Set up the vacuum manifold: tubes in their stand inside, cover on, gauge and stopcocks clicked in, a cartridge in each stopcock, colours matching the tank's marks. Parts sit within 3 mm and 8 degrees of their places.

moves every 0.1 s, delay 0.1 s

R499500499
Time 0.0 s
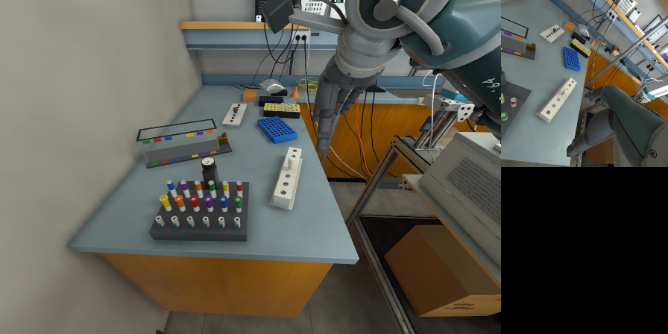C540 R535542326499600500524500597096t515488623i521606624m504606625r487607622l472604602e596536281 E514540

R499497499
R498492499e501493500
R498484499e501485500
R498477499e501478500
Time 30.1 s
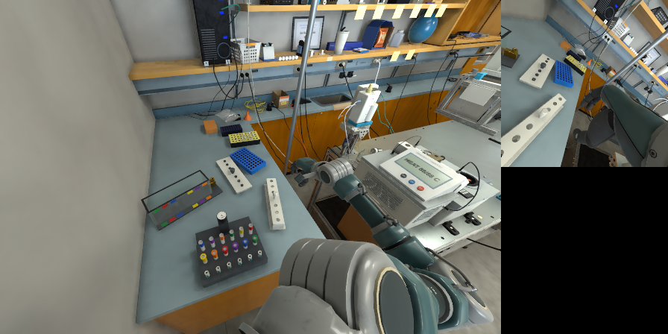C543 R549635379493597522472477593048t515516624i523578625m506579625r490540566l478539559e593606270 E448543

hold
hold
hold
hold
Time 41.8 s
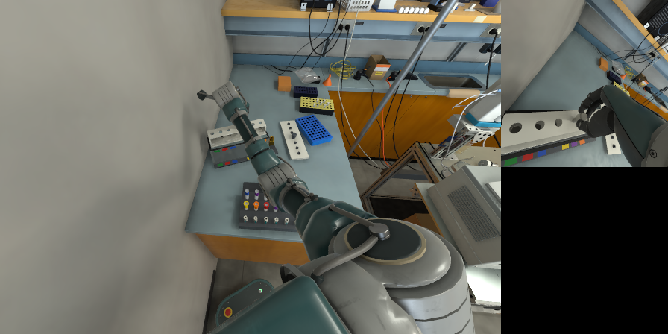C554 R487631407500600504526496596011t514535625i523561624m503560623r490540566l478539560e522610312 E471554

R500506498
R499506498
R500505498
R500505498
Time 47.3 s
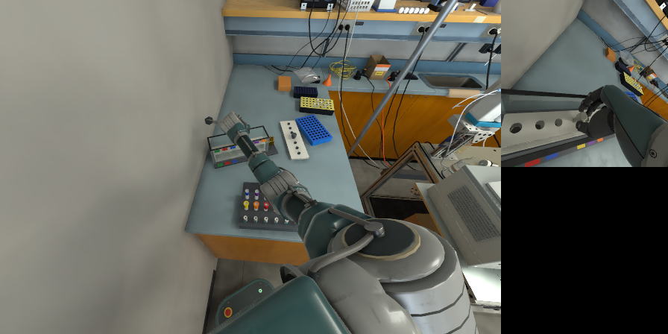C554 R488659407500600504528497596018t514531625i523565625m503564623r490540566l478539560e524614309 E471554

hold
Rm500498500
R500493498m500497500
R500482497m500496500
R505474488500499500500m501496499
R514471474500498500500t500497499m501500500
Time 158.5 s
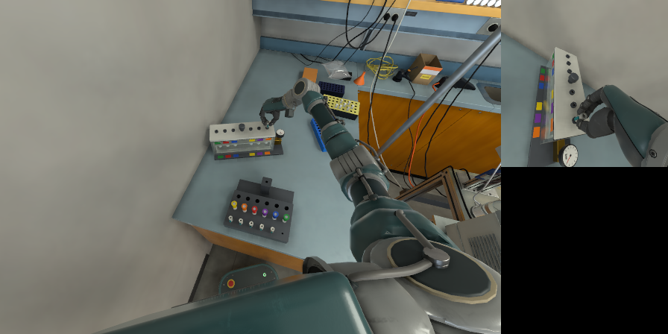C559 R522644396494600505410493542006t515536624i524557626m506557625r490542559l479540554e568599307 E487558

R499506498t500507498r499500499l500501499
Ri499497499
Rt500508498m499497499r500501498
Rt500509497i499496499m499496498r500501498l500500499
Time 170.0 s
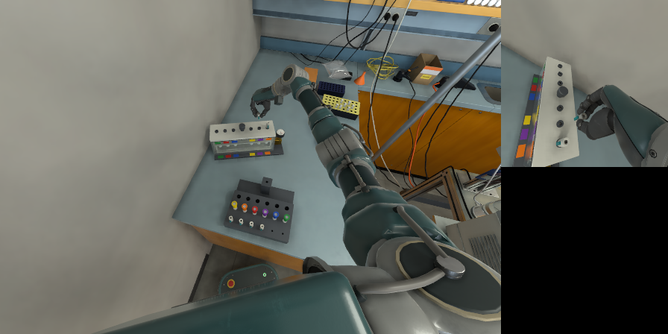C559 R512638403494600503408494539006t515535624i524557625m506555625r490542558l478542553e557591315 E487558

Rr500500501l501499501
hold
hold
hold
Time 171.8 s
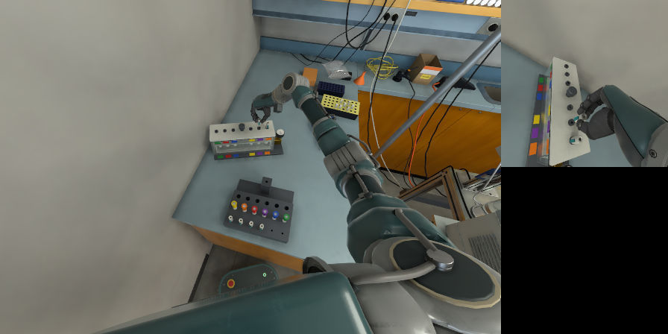C559 R513640396495600503409494542006t515535624i523557625m506555625r490542559l479541554e564598309 E487558

R499504498
R499506498
R499506498
R499505498
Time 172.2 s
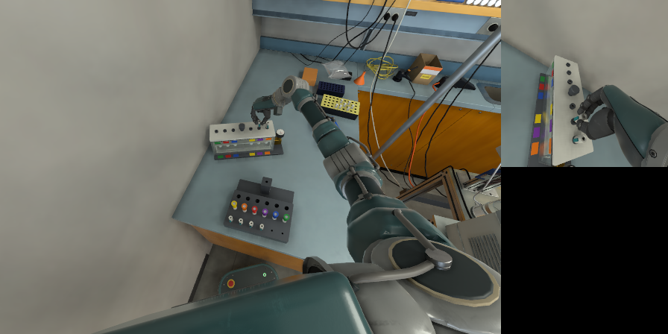C559 R513643395495600503409494542006t515535624i523557625m506555625r490542559l479541554e564599309 E487558

R499503498
hold
hold
hold
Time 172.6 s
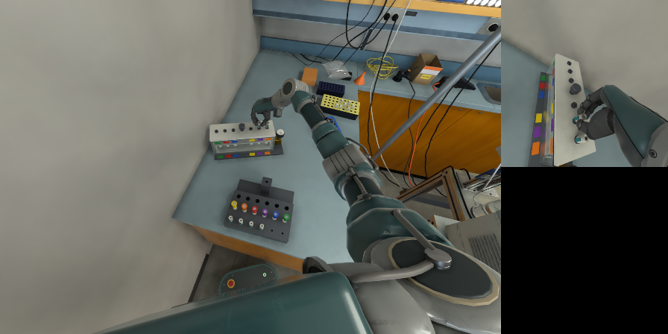C559 R513644395495600503409494542006t515535624i523557625m506555625r490542559l479541554e564599309 E487558

R499503498t499506498i499497499
R499507498
Rr500500499l500500499
Rt500506499
R499502498t501507498i500497499m500497499l500501499
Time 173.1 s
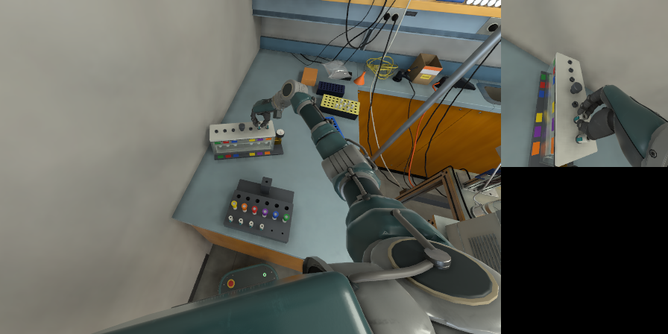C559 R513646395495600503409494542006t514535624i523556625m506555625r490542559l479541553e563600309 E487558

Rt501508498i500496499r500501498l500501499
Rt501509498m500496499l500501499
hold
R499501498500500500500m500496498l500500499
R499499498
R499496497
hold
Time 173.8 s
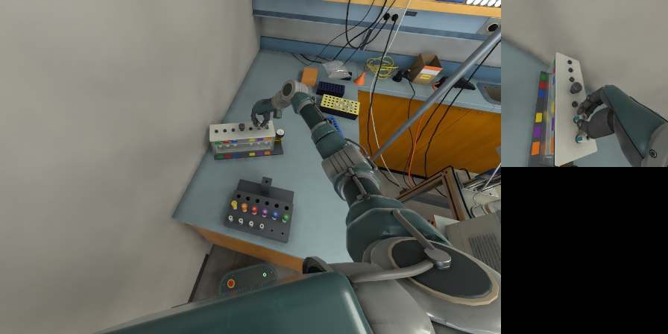C559 R513645395495600503409494542005t514536624i524556625m506555625r490543556l478542551e563599309 E487558

Rt500506498i499497499m500497499
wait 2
Rt501508497i499496498m500496498l501500500
Rt501507498m500497499
R499498499t501509497m500496498
R499500499
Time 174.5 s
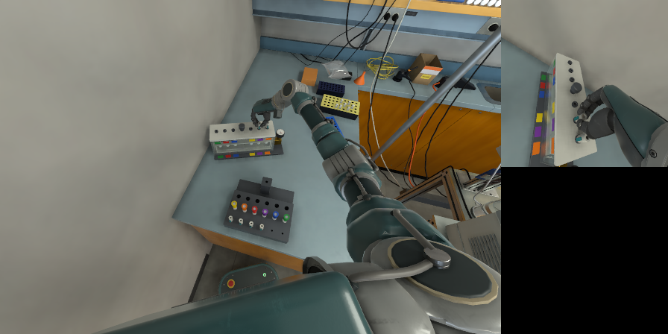C559 R513645395495600503409494542005t515535624i523556625m506556625r490543556l478542551e564600308 E487558

R499501499
R499501498t501507498i499496499
Rt500506498i499497499m500497499
Rm500498499
Rl500500501
Rt501505499i500498499
Rt500502500i500499500m500499500l501500500
Rt500499500i500501500m500501500l500500499
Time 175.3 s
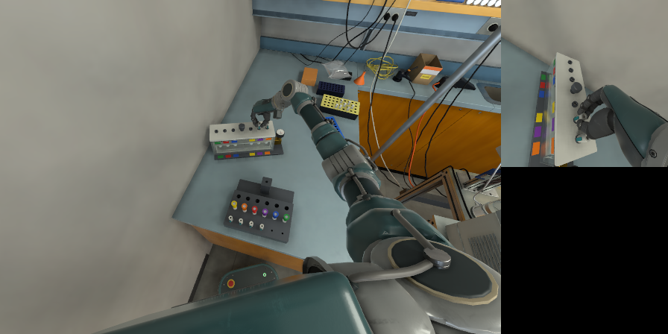C559 R513646395495600503409494542008t514534624i524558625m506557625r490543556l478542551e563600308 E487558

Rt500499500i500501500
Rt500498500i500502500m500502500
Rt500497500i500503500m500503500
Rt500497500i500503500m500504500
Rt500499500
Rm500504500r500499502l501499502
Ri500501500m500502500r500499504l501499503
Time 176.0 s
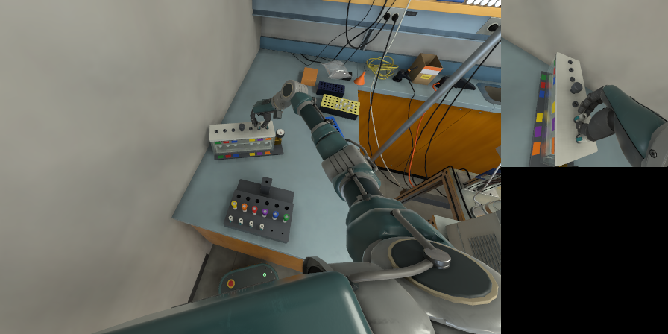C559 R513646395495600503409494542014t514531624i524561625m506561625r490543556l478542551e563600308 E487558

R499497498t501500500i500501500l501498506
R499488496i500501500r500499506
R499479491500501500500r500499505l500500503
R500481473500502500500r500499504l500500502
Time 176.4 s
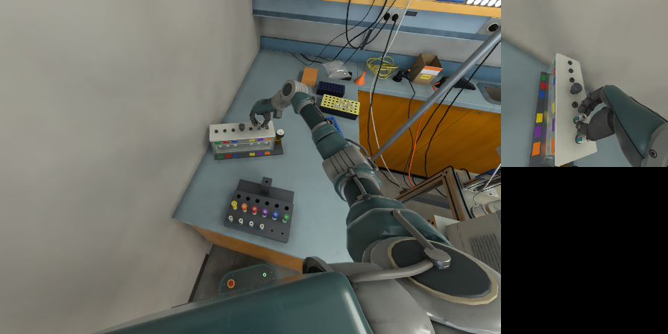C559 R513643394495600503410494542015t515532624i524562625m506562625r490541562l478539557e565599308 E487558

R500491453500504500500i500501500r500500502l500500502
R500500440500505500500r500500502
R499504438500506500500
R499508439500507500500l501500501
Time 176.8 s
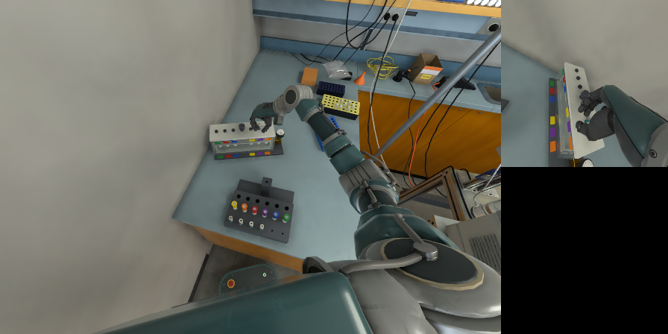C559 R513640379495600504412494547016t515532624i524562625m506562625r490541565l478539559e577605298 E487558

R498510440500507500500
R499511440499507500500
R499511440499508500500
R499511441500508500500
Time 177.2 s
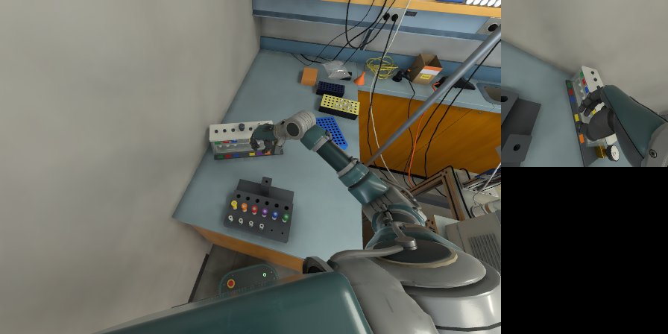C559 R512643355496600505417494555016t515532624i524563625m506562625r490541566l479539559e589610281 E487558

R499512440500508500500
R499512441500508499500
R499513441499508499500
R498514441499507499500
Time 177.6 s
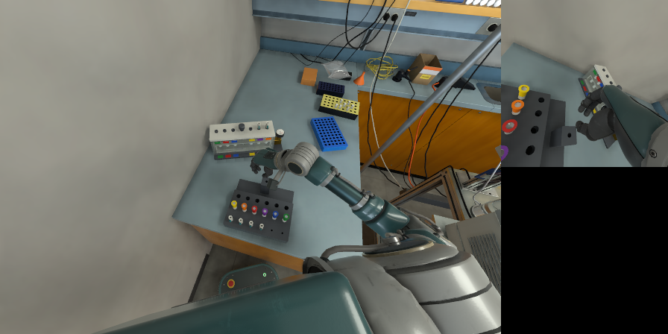C559 R512649329497600506425494566016t515532624i524563625m506562625r490541566l479539559e598612260 E487558

R499515441500507500500
R499515442500506500500
R499514443500506499500
R499513451500504499500
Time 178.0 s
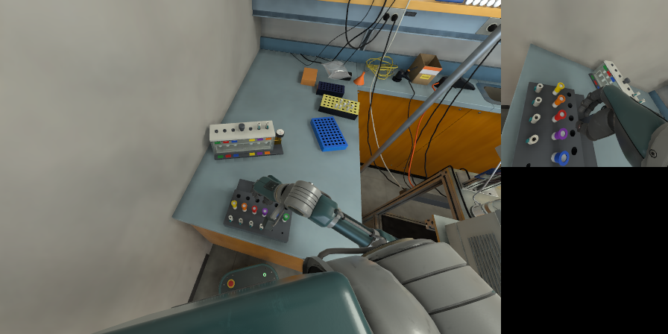C559 R512655305498600506431494573016t515532624i524563625m506562625r490541566l479539559e600613238 E487558

R499511461500503499500
R499508475
R498505486
R499503494
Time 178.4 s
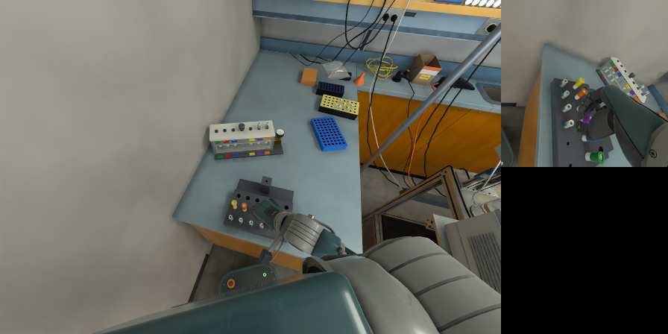C558 R512659292499600507434494575016t515532624i524563625m506562625r490541566l479539559e599612228 E487558

hold
hold
hold
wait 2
R499501501
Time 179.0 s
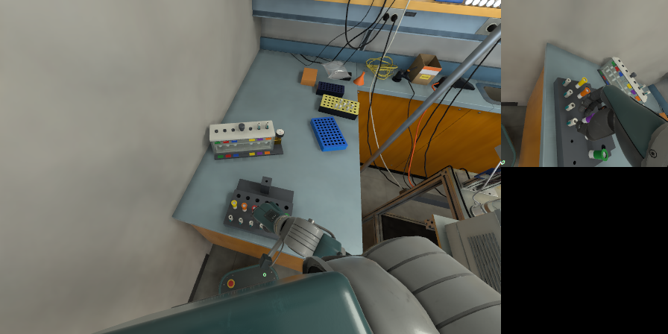C559 R512660290499600506434495575016t515532624i524563625m506562625r490541566l479539559e599612226 E487558

hold
hold
hold
R499508502t500497500i500503500m500503500
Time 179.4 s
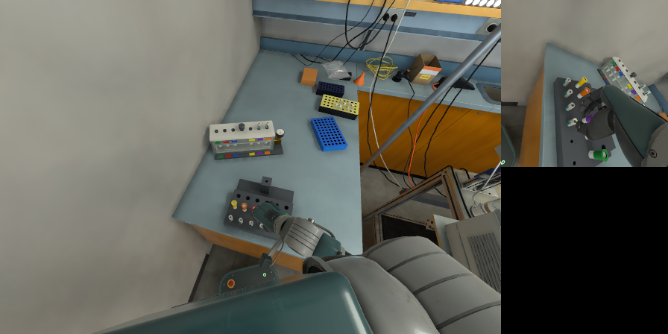C559 R512660291499600506434495575016t515532624i524563625m506562625r490541566l479539559e599612226 E487558

R500516503
R500521502t500497500
R499520500
R499515499
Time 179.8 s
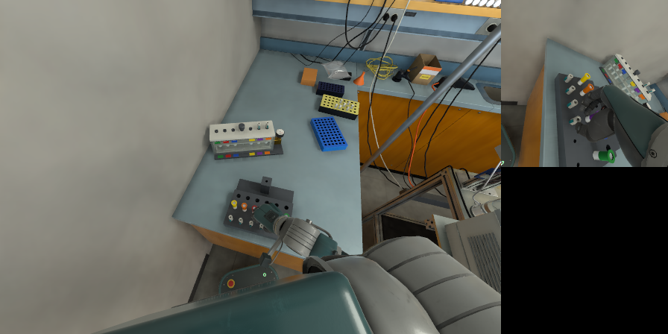C559 R513666291499600506434495575022t515529624i524566625m506565625r490541566l479539559e598612226 E487558

R499509499
R499504500
hold
hold
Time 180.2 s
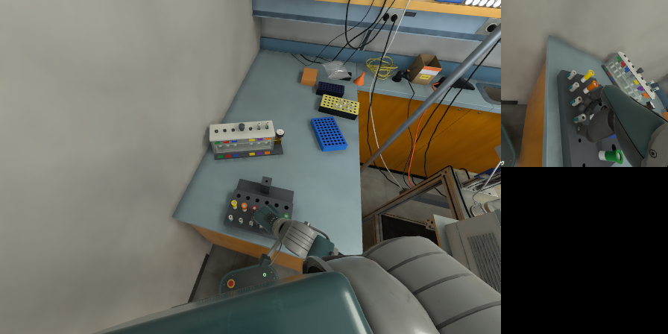C559 R513670291499600506434495575022t515528624i524566625m506565625r490541566l479539559e597613225 E487558

hold
Rt500505500i500497500m500495500
hold
Rt500505500i500496500m500495500
Rt500504500i500496500m500495500
Rt500504500m500496500
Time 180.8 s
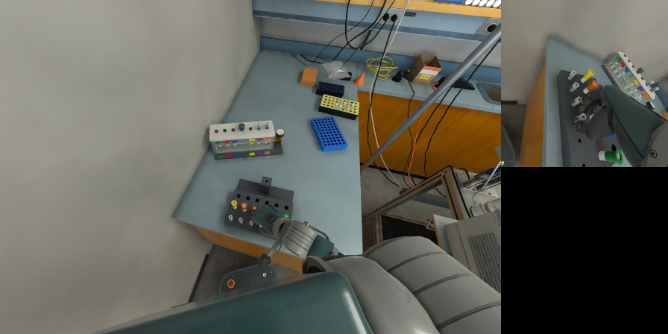C559 R513670291499600506434495575014t515533624i524563625m506560625r490541566l479539559e597613225 E487558

Rt500499500i500496500
Ri500496500
Rt500504499i500499500m500498499r500500499
Rt501509498i499499499m500497498r500500497l500500497
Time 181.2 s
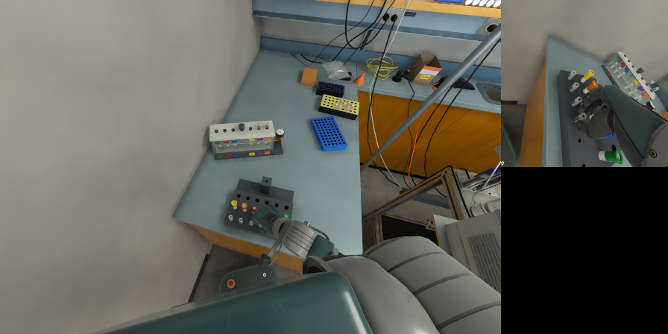C559 R513670291499600506434495575010t515533624i524558625m506557625r490541566l479539559e597613225 E487558

Rt501506499i499501499m500498499
R499494500i499498499m500498499r500500497
R499483501t500504499r500500497l500500498
R498470508500499500500l500501498
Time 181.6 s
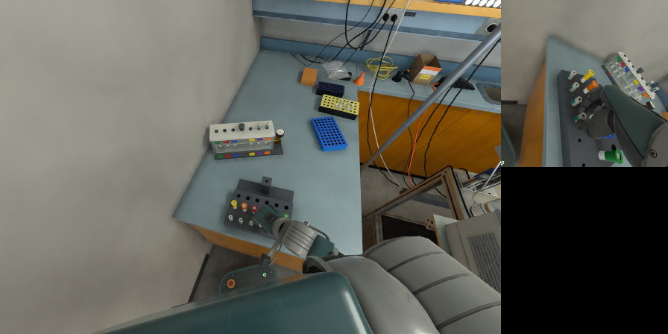C559 R513669291499600506434495575008t515535624i523560625m506556625r490540563l479540557e597613225 E487558

R497460520500497500500r500501498
R496459533500496500500
R495464544500495500500t500505499r500501498l501500499
R494472551499495501500
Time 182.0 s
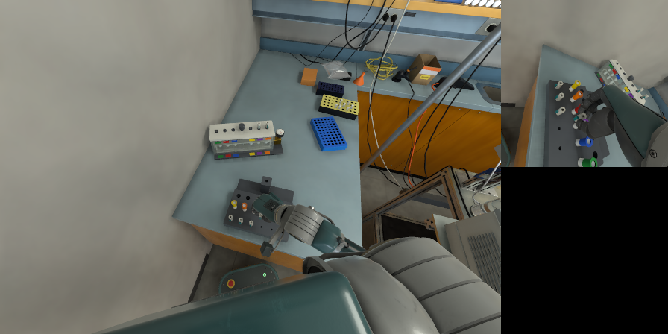C559 R512653301499600506431494572007t515535624i523559625m506556625r490541561l478541555e600613242 E487558

R494477555499494501500m500498499l500500499
R494481556500493500500t499505498
R494484557501493500500t499506498i500497499m500497499r500501499l500500499
R494486557500493501500
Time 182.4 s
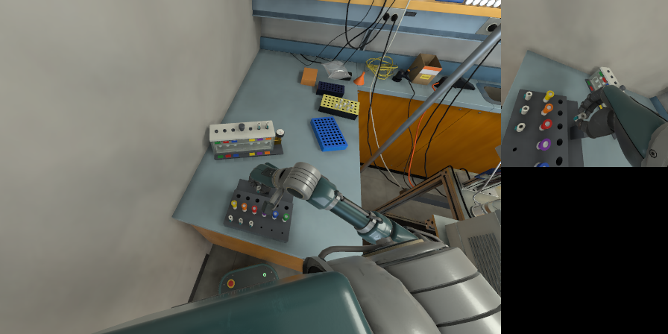C559 R510644320498600505426495567007t515536624i523559625m507556624r490541559l478540554e597613259 E487558

R494488557500493501500r500501498l500501499
R494490557500493501500t500506498e479496540
R494492557501493500500e476496538
R494493557501493500500e474494538
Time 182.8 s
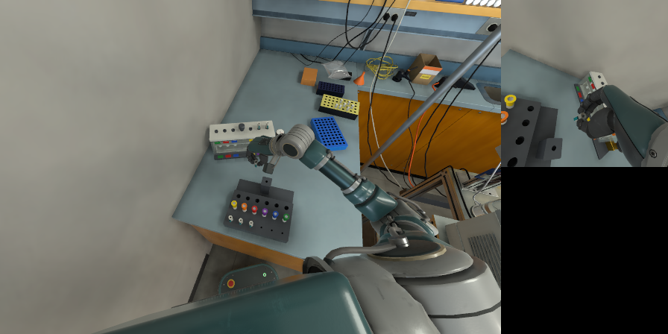C559 R508639347496600504419495558006t515536624i524559625m507556625r490543557l478541552e588611281 E487558

R494494558501493500500
R494495558500494501500
R494496558501494501500
R494497557501495500500
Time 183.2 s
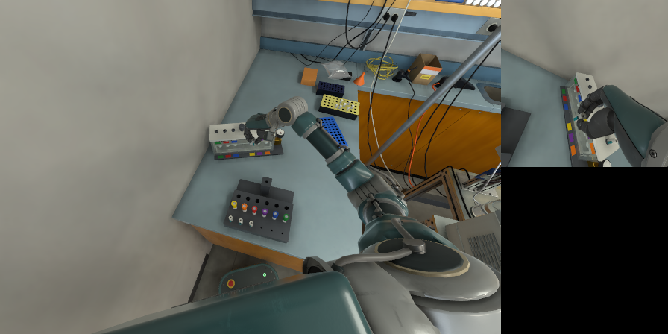C559 R506637368495600504414494551006t515536624i524559625m507556625r490543557l478541552e579608293 E487558

R494499558501495500500
R494500553501496500500
R495501545501497500500
R497501531501498499500
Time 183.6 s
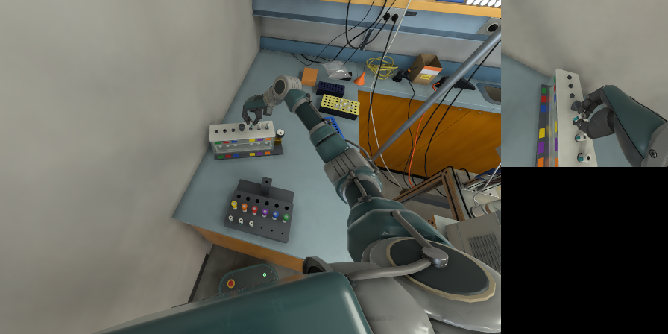C559 R504637392494600503411493544006t515536624i524559625m507556625r490543557l478541552e563600308 E487558

R498501518
R499501507
R500500502t501505499
Rt501504499i500498500m499498500r500499501
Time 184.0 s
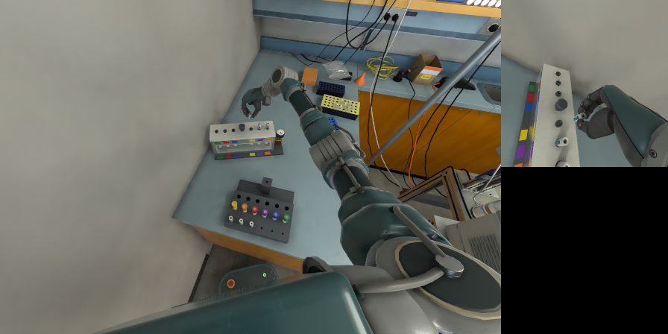C559 R503637402494600503410493542006t515536624i524559625m507556625r490543557l478541552e554593315 E487558

Rl501499501
Rt500504499r500499502
Rm500498499
hold
